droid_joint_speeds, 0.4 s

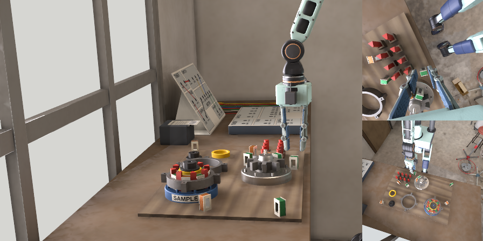R joints -24 22 -12 137 12 23 102, 347 73 86, 0 0 -100, -99 17 0, 34. Torso joints 380. Base. Camera 272 1652 495, 26 -95 -20, -97 -25 -6

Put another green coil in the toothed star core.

[0.03, 0.06, 0.03, 0.00, 0.03, -0.06, -0.01, 0.75, 0.000, 0.000, 0.000, 0.000]
